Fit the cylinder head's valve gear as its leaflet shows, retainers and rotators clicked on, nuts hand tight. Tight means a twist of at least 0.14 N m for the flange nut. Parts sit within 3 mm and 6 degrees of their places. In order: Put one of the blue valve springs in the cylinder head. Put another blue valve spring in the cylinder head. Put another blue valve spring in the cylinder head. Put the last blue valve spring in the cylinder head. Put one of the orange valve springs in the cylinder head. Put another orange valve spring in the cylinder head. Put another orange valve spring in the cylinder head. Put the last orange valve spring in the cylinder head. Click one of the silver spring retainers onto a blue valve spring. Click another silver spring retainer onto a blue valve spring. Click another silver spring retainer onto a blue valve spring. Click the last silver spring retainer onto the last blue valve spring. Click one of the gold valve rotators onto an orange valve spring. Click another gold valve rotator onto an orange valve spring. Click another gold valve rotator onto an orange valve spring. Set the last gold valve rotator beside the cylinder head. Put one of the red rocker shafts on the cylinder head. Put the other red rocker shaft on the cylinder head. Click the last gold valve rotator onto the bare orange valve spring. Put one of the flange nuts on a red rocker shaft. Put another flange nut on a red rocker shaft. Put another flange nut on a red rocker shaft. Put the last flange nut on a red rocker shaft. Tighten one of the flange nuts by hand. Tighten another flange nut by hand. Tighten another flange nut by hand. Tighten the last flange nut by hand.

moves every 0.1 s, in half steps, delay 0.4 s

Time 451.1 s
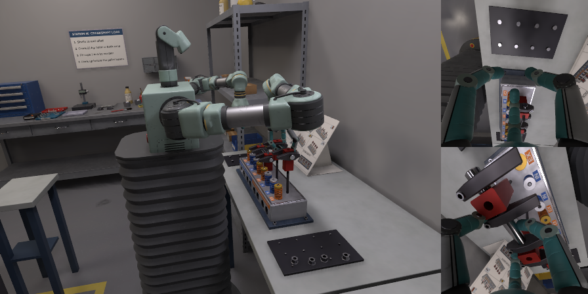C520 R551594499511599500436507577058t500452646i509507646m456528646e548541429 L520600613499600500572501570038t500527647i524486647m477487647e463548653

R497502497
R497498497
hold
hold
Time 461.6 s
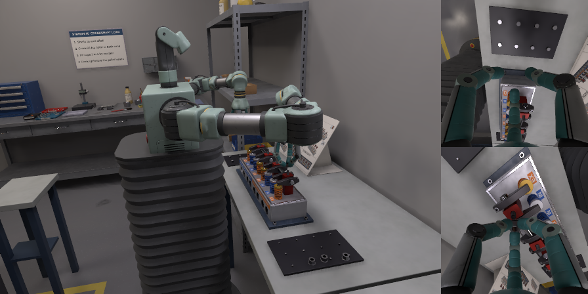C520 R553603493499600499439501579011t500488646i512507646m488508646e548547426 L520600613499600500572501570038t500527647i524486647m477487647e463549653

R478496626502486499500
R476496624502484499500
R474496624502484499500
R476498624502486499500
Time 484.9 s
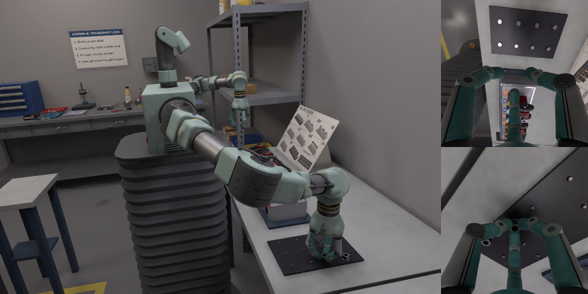C520 R565647417500600499454501589011t500487646i512507645m488507646e510564380 L520599613499600500572501570038t500527647i524486647m477487647e463548653

R490404569500480500500
R482416591500480500500
R479428606500480500500
R479432609500480500500e555482537
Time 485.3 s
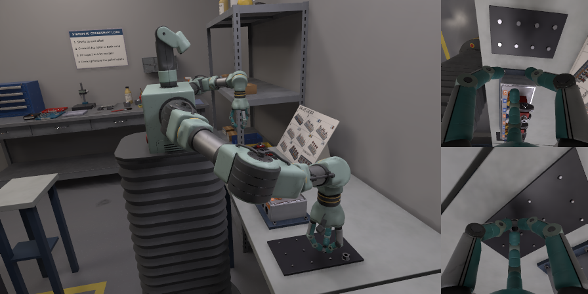C520 R565636419500600499448501586011t500487646i512507645m488507646e509560379 L520599612499600500572501570038t500527647i524486647m477487647e463548653

R482432612500480500500e564474545
R482432612501480502500e568474556
R482434612501480502500
R480430610501480502500
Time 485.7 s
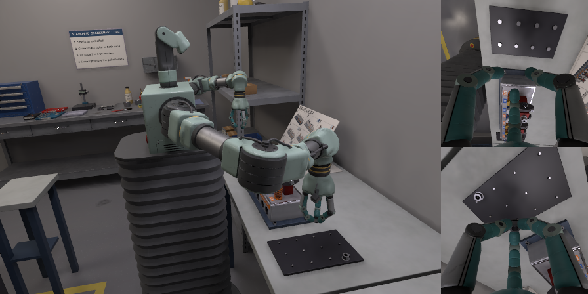C520 R562622437500600499438501578011t500487646i512507645m488507646e516557383 L520599613499600500572501570038t500527647i524486647m477487647e463548653

R478440610500480500500
R476446611500480500500
R476460617500480500500
R476476614501482502500
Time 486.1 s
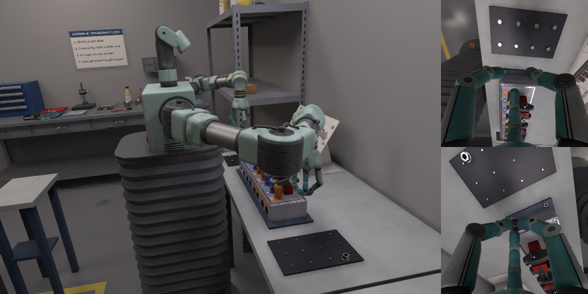C520 R559610457500600499429501570011t500487646i512507645m488507646e528552394 L521599613499600500572500570038t500527647i524486647m477487647e463548653

R481496592501486502500
R486508561501490502500
R493510529
R496504508502498499500
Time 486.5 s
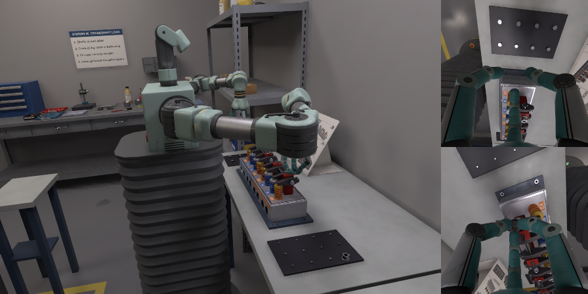C520 R555603478500600499421501561011t500487646i512507645m488507646e540549409 L520599613499600500572501570038t500527647i524486647m477487647e463548653

hold
hold
hold
hold
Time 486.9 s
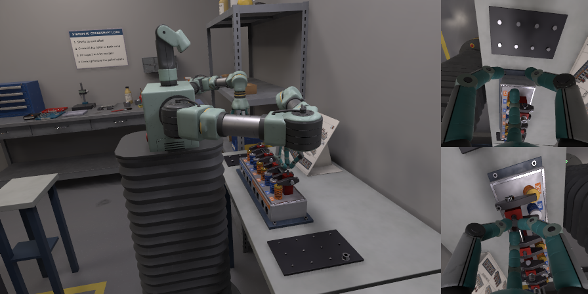C520 R553604486500600499418501557011t500487646i512507645m488507646e544550417 L520600613499600500572501570038t500527647i524486647m477487647e463548653

hold
R497500497
hold
hold
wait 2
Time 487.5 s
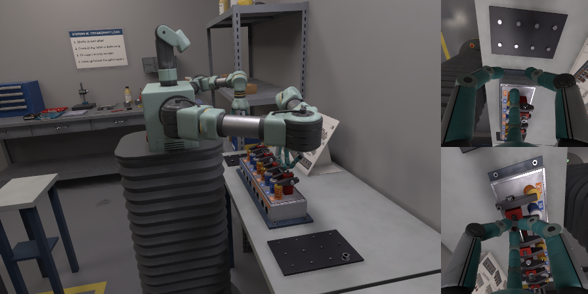C520 R554604486500600499418501557011t500487646i512507645m488507646e544550416 L520600613499600500572501570038t500527647i524486647m477487647e463548653

R500500497
R500502497
R500506497
R499510498
R499512498
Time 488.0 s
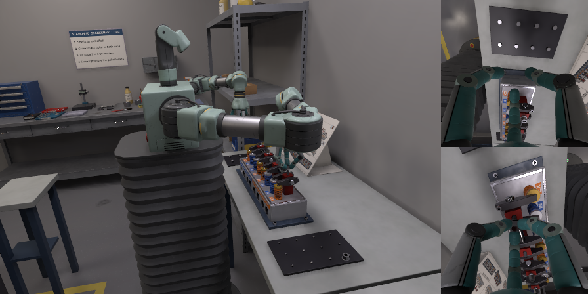C520 R553604486500600499418501557011t500487646i512507645m488507646e544551416 L520599613499600500572501570038t500527647i524486647m477487647e463548653

R499512498
R499512498
R497512497
R497512497
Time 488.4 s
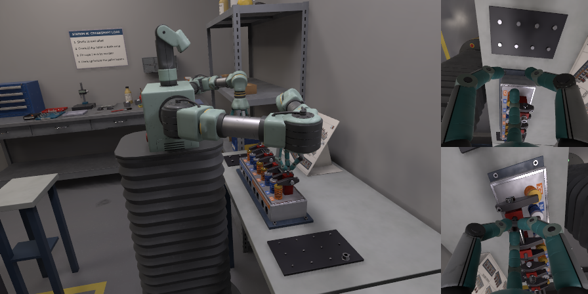C520 R554606486500600499418501557011t500487646i512507645m488507646e544552416 L520599613499600500572501570038t500527647i524486647m477487647e463548653

R500512497
R500510497
hold
R500498497
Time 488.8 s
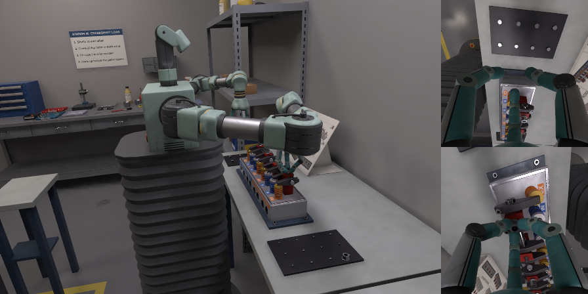C520 R554609486500600499418501557011t500487646i512507645m488507646e544553416 L520599613499600500572501570038t500527647i524486647m477487647e463548653

hold
hold
hold
hold
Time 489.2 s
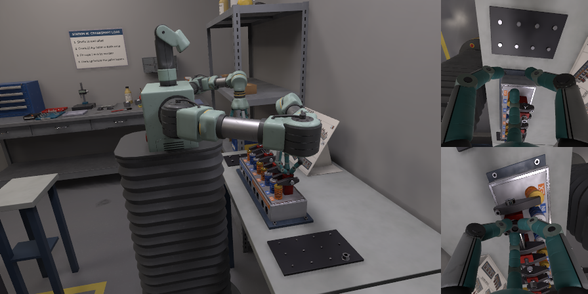C520 R554609486500600499418501557011t500487645i512507645m488507645e543554416 L520599613499600500572501570038t500527647i524486647m477487647e463548653

hold
R499500496500546500500
R500500497500592500500
R500500497500628500500
R500500497500636500500
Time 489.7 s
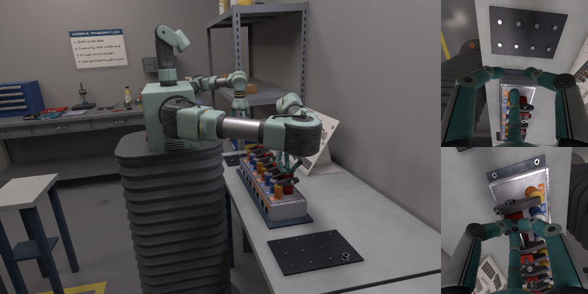C520 R554609486500600499418501557011t500487645i512508645m488507645e544554416 L520599613499600500572501570038t500527647i524486647m477487647e463548653

R500500497500636500500
R500500497500628500500t500510495i485493492m513491492
R502498499500590500500t500504499i495498498m505497498
R502494499t500499500i500501500m499500500
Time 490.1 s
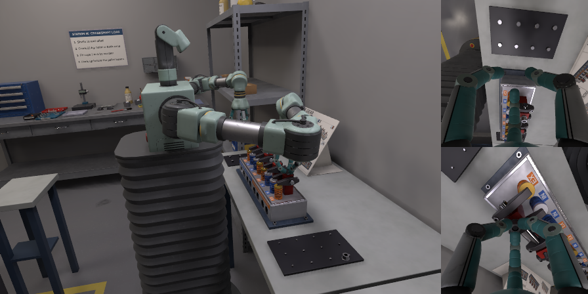C520 R554609486499600499469501595011t500487645i513507645m489508645e543559417 L520599613499600500572501570038t500527647i524486647m477487647e463548653

R500478497t500498500i501501500m498501500
R502462490500498497500t500497499i501502499m496501500
R508458469500484497500t500496499i502502499m496502500
R516470445500472500500t500492500i505504500m493503500
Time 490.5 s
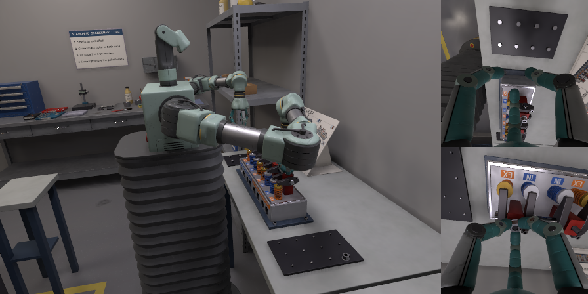C520 R554609486499600499528501596014t500486646i515507646m489509646e543563418 L520599613499600500572501570038t500527647i524486647m477487647e463548653

R520488428500462500500t500493501i505503501m494503501
R525500424500458500500m495502501
R525510424500456500500t500498501i502501501
R526514426500458500500
